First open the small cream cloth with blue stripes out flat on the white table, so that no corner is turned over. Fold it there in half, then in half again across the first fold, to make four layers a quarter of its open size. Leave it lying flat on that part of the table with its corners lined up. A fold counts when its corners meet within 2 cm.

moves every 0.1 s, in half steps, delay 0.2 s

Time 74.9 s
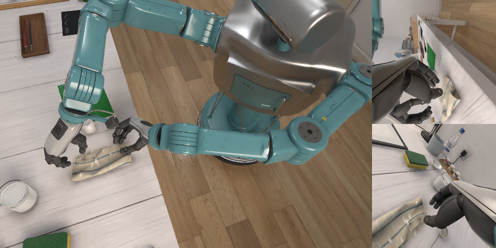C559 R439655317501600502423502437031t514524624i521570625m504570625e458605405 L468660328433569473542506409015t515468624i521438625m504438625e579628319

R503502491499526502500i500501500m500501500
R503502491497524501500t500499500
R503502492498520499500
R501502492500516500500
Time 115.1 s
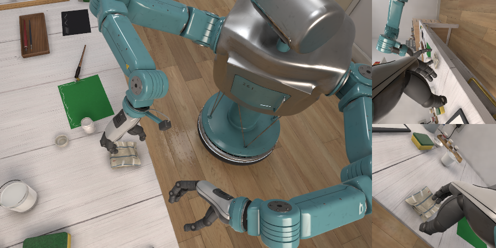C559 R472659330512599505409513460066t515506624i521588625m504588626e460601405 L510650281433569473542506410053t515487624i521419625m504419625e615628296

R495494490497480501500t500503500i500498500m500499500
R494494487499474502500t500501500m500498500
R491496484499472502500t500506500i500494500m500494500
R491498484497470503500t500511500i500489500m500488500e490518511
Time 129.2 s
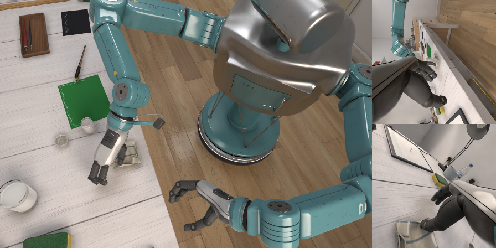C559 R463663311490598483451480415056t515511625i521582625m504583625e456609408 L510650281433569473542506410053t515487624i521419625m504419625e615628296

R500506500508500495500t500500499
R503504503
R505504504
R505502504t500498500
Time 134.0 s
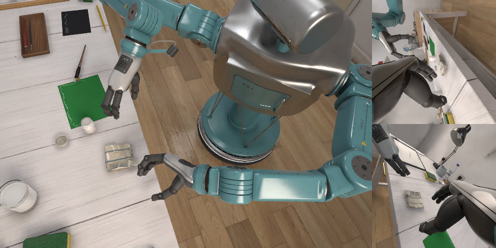C559 R471638353492598485450482415069t515505625i521589626m504589625e456621443 L487654301426559467547511413053t515487624i521419625m504419625e603630300

R509500540 L456510537499496508500e466500517
R503502520 L460508534499496508500
L465504530
R501500503500500500500 L471504526499498504500
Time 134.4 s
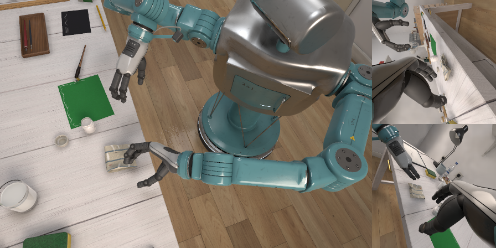C559 R473639362492599485450483415069t515504625i521589626m504589625e457628447 L478656309424555465549512414053t515487624i521419625m504419625e596630304

L475504521500498504500
L483502517500498504500
L490502511
L496500505499500502500
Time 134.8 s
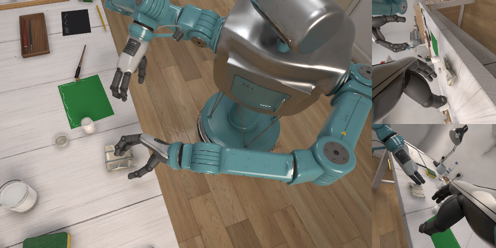C559 R473639363492599485450483415069t515504625i521589626m504589625e457629447 L473656314423553464550514415053t515487624i521419625m504419625e592630307

L499500502
hold
hold
L505498498t500501500m500499500
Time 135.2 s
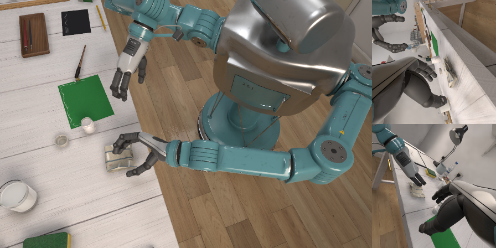C559 R473639363492599485450483415069t515504625i521589626m504589625e457629447 L472656315423552463550514415053t515487624i521419625m504419625e591630307

L514494492t500502500i500498500m500498500
L524486487
L534480483t500503500i500498500m500498500
L544474480t500503500i500497500m500497500
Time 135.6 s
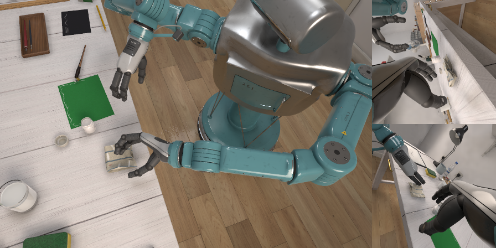C559 R473639363492599485450483415069t515504625i521589626m504589625e457629447 L475655313423552463550514415056t515488624i521418625m504418625e594629305

L550472476i500498500e550474474
L555472471t500504500i500496500m500496500
L559474467t500502500i500498500m500498500
L561474467t500505500i500495500m500495500
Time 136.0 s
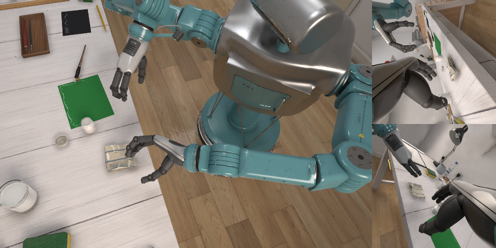C559 R473639363492599485450483415069t515504625i521589626m504589625e457629447 L485649308423552463550514415062t515491624i521415625m504415625e604624300

L560476469t500502500i500498500m500498500
L558482470t501506500i500495500m500495500e557496485
L555486471t501503500i500498500m500498500
L547490477t500505500i500495500m500495500
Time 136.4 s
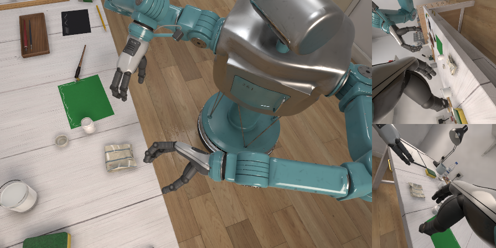C559 R473639363492599485450483415069t515504625i521589626m504589625e457629447 L498644301423552463550514415069t515495624i521411625m504411625e617623295

L537492480t500502500i500498500m500498500
L526496486t500503500i500497500m500497500
L518496492
hold
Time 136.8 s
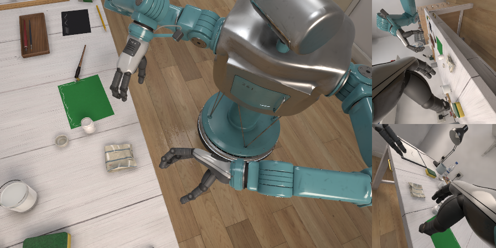C559 R473639363492599485450483415069t515504625i521589626m504589625e457629447 L507642297423552463550514415078t515499624i522407626m504407625e625625293

L503500499
hold
hold
hold
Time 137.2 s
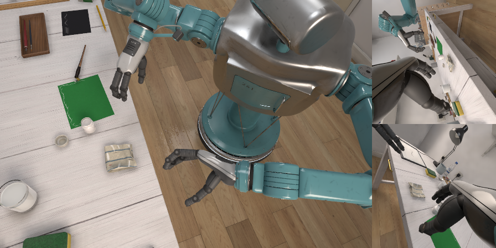C559 R473639363492599485450483415069t515504625i521589626m504589625e457629447 L508642296423552463550514415080t515501624i522406626m504406625e626625293

hold
hold
hold
hold
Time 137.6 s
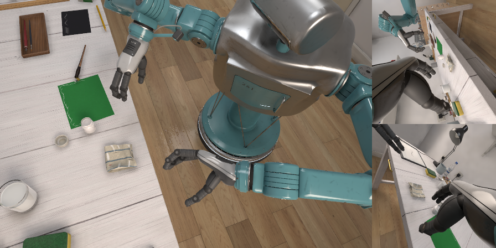C559 R473639363492599485450483415069t515504625i521589626m504589625e457629447 L508642296423552463550514415080t515501624i522406626m504406625e626625293

hold
hold
hold
hold
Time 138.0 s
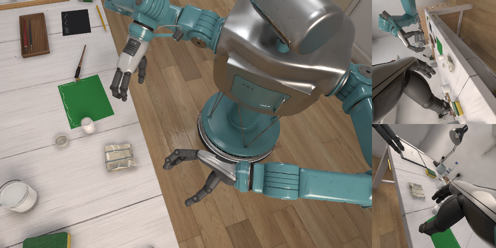C559 R473639363492599485450483415069t515504625i521589626m504589625e457629447 L508642296423552463550514415080t515501624i522406626m504406625e626625293

done
